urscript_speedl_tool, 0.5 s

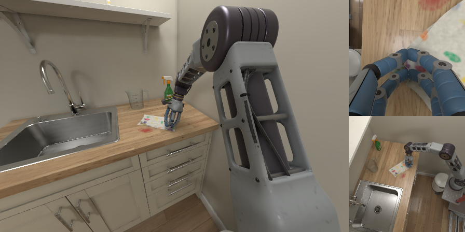R -26 356 571, -29 94 -19, -53 1 85, 0, tips 18 -3 147, 18 6 148, -18 8 148, -18 -3 148. Base. Head -14 28. Camera 1294, 0 47 88, 100 0 0

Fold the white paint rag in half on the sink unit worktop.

speedl(in_tool([0.051, 0.027, -0.098, -0.02, 0.00, 0.04]), a=5)
rq_move(255)
set_thumb([0.000, 0.000, 0.000])
set_index([0.000, 0.000, 0.000])
set_middle([0.000, 0.000, 0.000])
set_ring([0.000, 0.000, 0.000])
set_base([0.000, 0.000, 0.000])
set_head([0.00, 0.00])
